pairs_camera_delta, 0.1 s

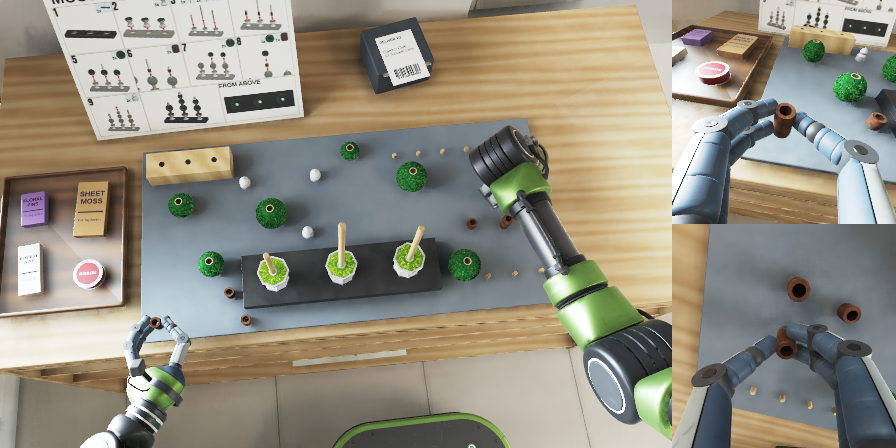R 310 -58 1106, 1 33 94, -85 49 -17, 9, tips 0 -14 145, 12 11 146, -12 13 146. L -310 177 1029, -18 -75 63, 98 -19 6, 14, tips 0 16 145, 12 -14 147, -12 -16 146. Camera 1082, -1 -33 -94

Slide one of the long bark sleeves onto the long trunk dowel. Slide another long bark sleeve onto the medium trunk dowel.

R: position x=-4 y=-4 z=-17 rotation rx=-0.1 ry=-0.3 rz=-1.0 grip=-9 thumb thumb_x=+0 thumb_y=+7 thumb_z=-2 index index_x=+0 index_y=-6 index_z=-3 middle middle_x=+0 middle_y=-6 middle_z=-2 | L: position x=+5 y=-20 z=-29 rotation rx=+0.0 ry=+0.5 rz=+1.4 grip=-13 thumb thumb_x=+0 thumb_y=-8 thumb_z=-3 index index_x=+0 index_y=+7 index_z=-3 middle middle_x=+0 middle_y=+4 middle_z=-1
